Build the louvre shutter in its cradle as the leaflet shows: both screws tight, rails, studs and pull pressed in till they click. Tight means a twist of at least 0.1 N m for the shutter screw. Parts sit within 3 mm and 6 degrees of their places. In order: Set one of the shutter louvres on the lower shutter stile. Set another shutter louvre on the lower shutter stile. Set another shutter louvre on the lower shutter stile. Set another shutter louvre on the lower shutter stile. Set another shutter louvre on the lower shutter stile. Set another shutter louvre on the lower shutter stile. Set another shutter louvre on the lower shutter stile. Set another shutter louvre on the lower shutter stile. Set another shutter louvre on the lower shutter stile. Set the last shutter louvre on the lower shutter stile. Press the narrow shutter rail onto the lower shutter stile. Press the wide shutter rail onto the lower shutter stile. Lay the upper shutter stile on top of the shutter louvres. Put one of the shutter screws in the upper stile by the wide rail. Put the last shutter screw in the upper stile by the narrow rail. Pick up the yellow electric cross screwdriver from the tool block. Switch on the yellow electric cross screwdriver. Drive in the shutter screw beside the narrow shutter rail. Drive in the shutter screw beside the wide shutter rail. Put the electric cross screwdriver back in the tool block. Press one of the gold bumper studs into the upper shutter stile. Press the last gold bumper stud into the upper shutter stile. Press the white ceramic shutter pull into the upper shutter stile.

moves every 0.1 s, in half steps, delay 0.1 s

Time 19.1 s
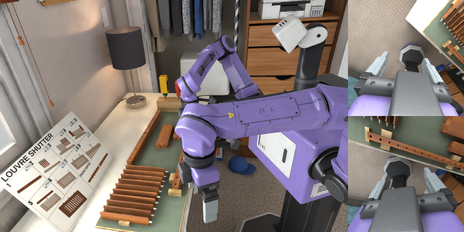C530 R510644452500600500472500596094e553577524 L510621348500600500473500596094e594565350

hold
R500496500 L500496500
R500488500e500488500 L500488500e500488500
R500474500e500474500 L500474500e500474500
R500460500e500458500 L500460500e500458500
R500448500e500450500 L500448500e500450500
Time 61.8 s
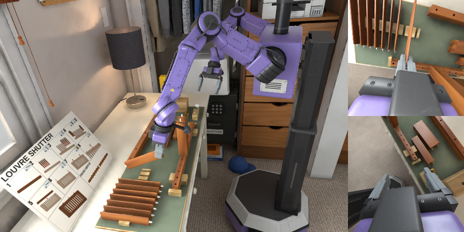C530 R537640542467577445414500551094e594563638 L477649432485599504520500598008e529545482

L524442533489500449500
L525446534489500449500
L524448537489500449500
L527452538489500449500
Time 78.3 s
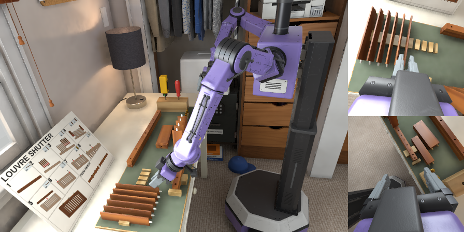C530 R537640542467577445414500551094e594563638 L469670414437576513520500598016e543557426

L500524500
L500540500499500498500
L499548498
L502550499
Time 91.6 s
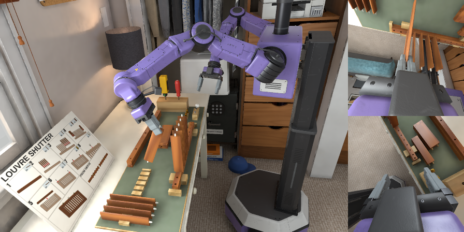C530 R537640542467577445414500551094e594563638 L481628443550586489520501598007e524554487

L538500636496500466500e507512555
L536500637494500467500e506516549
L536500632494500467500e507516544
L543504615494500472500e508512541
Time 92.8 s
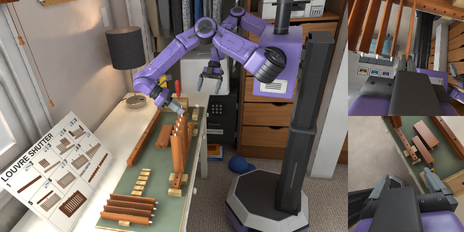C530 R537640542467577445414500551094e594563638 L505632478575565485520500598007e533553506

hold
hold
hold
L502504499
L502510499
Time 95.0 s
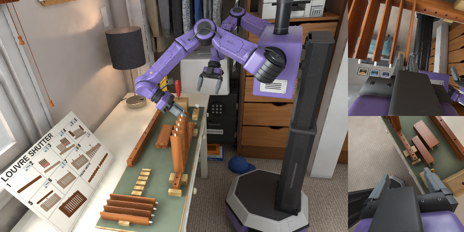C530 R537640542467577445414500551094e594563638 L502633478572567485520500598016e532554506

L436426495507500530500e518458488
L438446460509500538496e515462485
L447478422509500543500e510470481
L457508389508500545500e503478471
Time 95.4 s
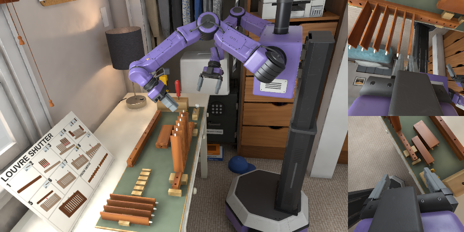C530 R537640543467577445414500551094e594563638 L493625474559580488520500598016e534548503

L462522373508500545500e496482463
L464524368508500545500e493484456
L465524369508500545500e491484448
L466524368508502545500e489486440
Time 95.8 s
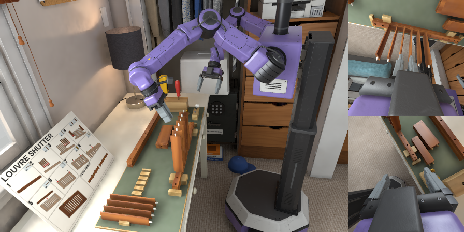C530 R537640542467577445414500551094e594563638 L487629453537593493520499598016e533545496

L465524369508502545500e488486431
L464524368507500546500e490488422
L464526368507500546500e492490412
L465528371507500548500e494494404
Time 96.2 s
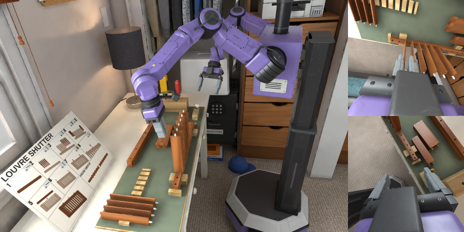C530 R537640542467577445414500551094e594563638 L481633431512599498520500598016e531543483

L466534380509500547500
L467544395509500547500
L467556409507498548500
L470570426507498548500
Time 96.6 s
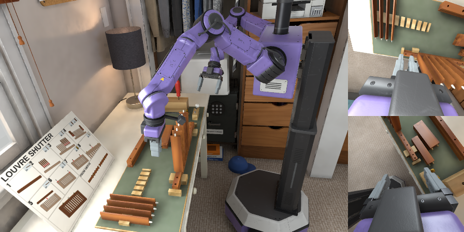C530 R537640542467577445414500551094e594563638 L475639413486599504520499598016e531543466

L471580441507498548500e514520390
L475590457509500547500e520530385
L476596467509500547500e529540376
L477600474510500549500e542556362
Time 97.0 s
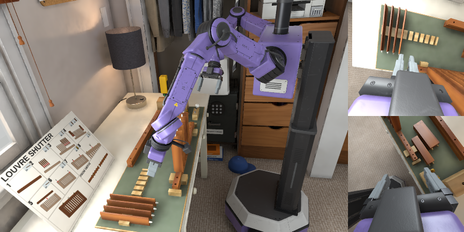C530 R537640542467577445414500551094e594563638 L471653405460591509520499598016e534547447

L476598476509498547500
L482586483507498539500
L485566490505498531500
L491540496
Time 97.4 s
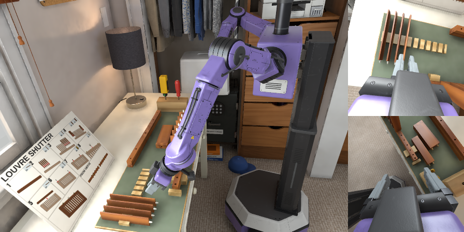C530 R537640542467577445414500551094e594563638 L467669401439578513520500598016e541559427

L496518500501500511500
hold
hold
L500500500
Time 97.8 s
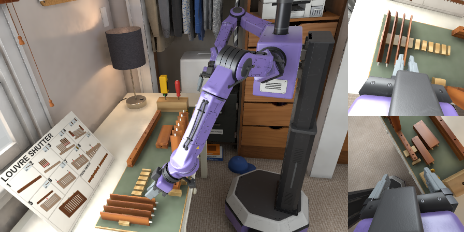C530 R537640542467577445414500551094e594563638 L467670401437576513520500598016e543562424

hold
L499510498
L497524499
L497540499
L499550498
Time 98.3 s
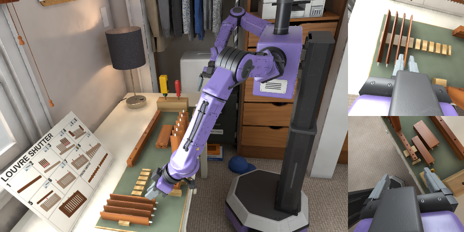C530 R537640542467577445414500551094e594563638 L466672401437576513520500598016e543565422

L499552498
L502548499
L500536500
L503524501
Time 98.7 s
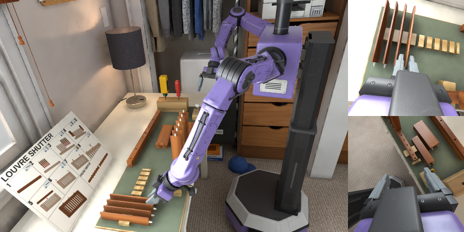C530 R537640542467577445414500551094e594563638 L466681400437576513520500598016e544572419

hold
hold
L500500500
hold
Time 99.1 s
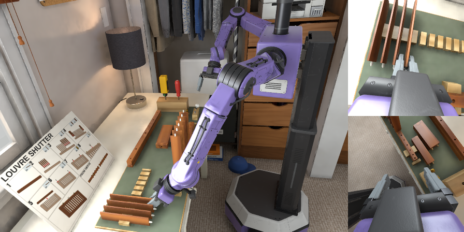C530 R537640542467577445414500551094e594563638 L466683400437576513520500598016e544573419

L500500500500500500485
hold
hold
hold
L500486500
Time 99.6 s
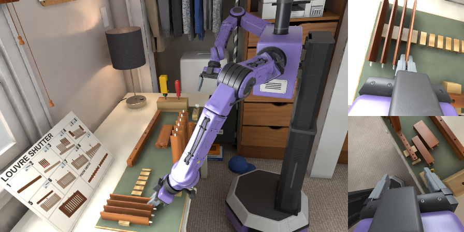C530 R537640542467577445414500551094e594563638 L466683401437576513520500598008e544573419

L500460500499500498500
L502430504497500490500
L506408508495500478500
L509400513493500465500
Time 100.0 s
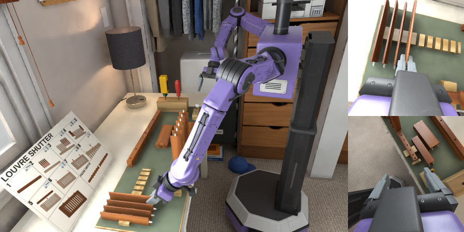C530 R537640542467577445414500551094e594563638 L467674401440579512520500598008e542564424

L511400517493500456500
L512408523490500451500e435438646
L515414524489500449500e442460642
L515420528488500448500
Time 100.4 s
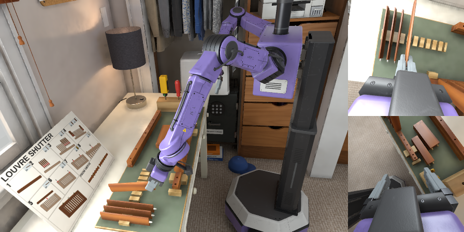C530 R537640542467577445414500551094e594563638 L469658404462592508520500598008e532552446

L515424528489500449500
L515428533489500449500
L517432536489500449500
L519434544491500448500
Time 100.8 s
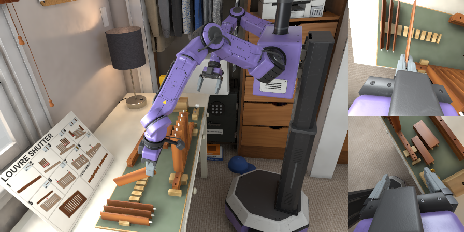C530 R537640542467577445414500551094e594563638 L471647408485599502520501598008e527550462

L520438555490500447500
L522440567488500448500
L524444580489500449500
L527450597489500449500e491512564
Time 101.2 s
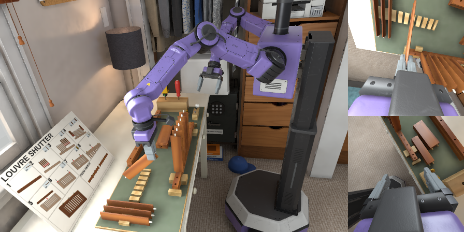C530 R537640542467577445414500551094e594563638 L474636419518598496520501598008e525552471

L530456611491500448500e496512565
L532464624490500451500e498512569
L536474632492500455500e503510569
L536484637492500459500
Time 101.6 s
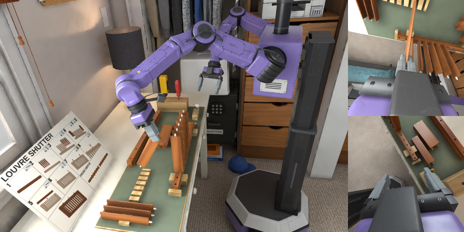C530 R537640542467577445414500551094e594563638 L478630435540591491520501598008e525553483

L538492640494500463500
L538498640494500467500
L537500641495500469500
L537500641495500469500e509516554
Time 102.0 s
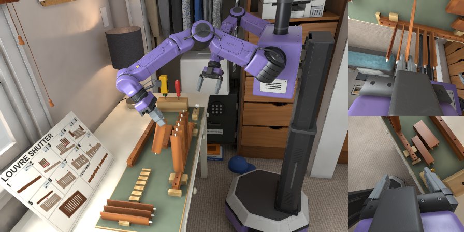C530 R537640542467577445414500551094e594563638 L484628458558581487521501598008e526554493

L537500641495500469500
L541502632496500471500
L548506615495500473500
L558510580496500480500
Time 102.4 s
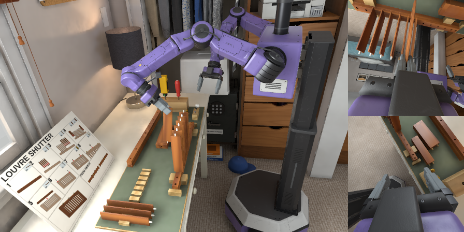C530 R537640542467577445414500551094e594563638 L490628480570570484521501598008e528556501

L568514543
L574518511e534478543
L570518495501498497500e535480540
L555514489
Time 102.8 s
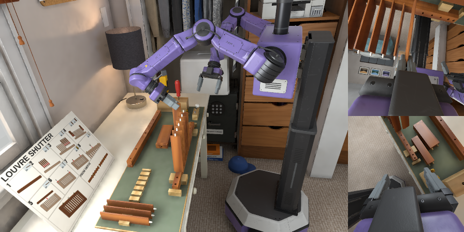C530 R537640542467577445414500551094e594563638 L501631488575564483521501598008e533553508

L532508492
hold
hold
hold
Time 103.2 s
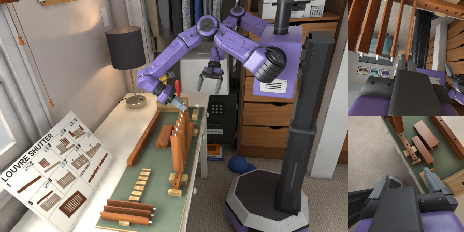C530 R537640542467577445414500551094e594563638 L507632487575564484520500598008e535552510

hold
hold
hold
L499500503
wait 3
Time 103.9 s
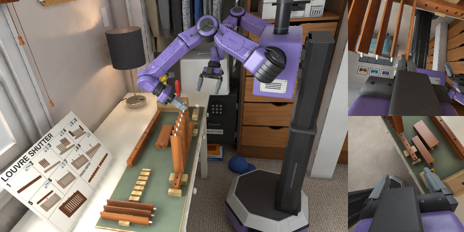C530 R537640542467577445414500551094e594563638 L506632487575564484520500598008e535552510

hold
L504502498
L505506497501502502500
L505510497
L504512498499500503500
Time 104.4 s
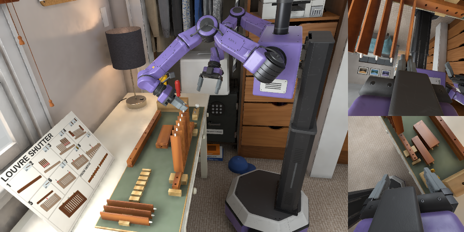C530 R537640542467577445414500551094e594563638 L507633487575564484521500598008e535552510

L502514499
L500514500
hold
hold
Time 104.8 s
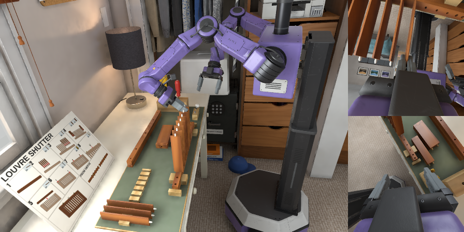C530 R537640542467577445414500551094e594563638 L507635487575565484521501598008e535553510

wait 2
L502504499
L502508499500500500514
L502510499500500500509
hold
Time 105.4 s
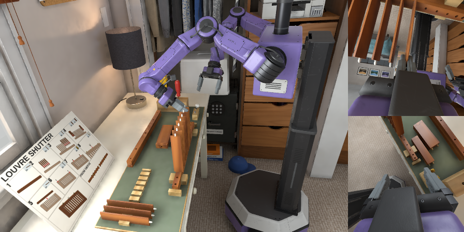C530 R537640542467577445414500551094e594563638 L507636487575565484521501598022e534554510

hold
L498496501
L486480503501500506500
L469460505503500514500
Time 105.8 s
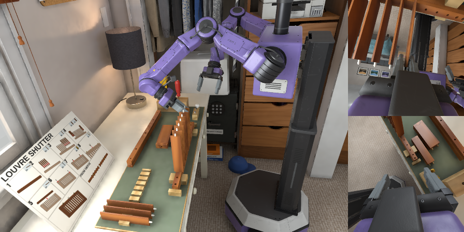C530 R537640542467577445414500551094e594563638 L507637487574565484521501598017e534554510

L447436503506500524503
L435426494507500530500
L436444457507500535496e513466482
L447476417508500536500e506476481
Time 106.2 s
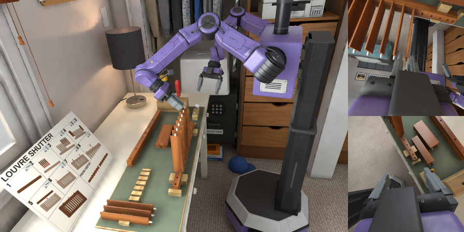C530 R537640542467577445414500551094e594563638 L499627487565575486521500598017e537547507

L457504385509500538500e499484476
L461518371509500538500e492486468
L464522368507500539500
L465522367507500539500
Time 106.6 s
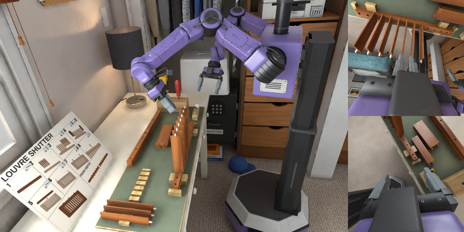C530 R537640542467577445414500551094e594563638 L491627469548587491520499598015e536545502

L466520368505500538500
L465520367506502537500e482494440
L465522367506502537500
L465522367507502539500
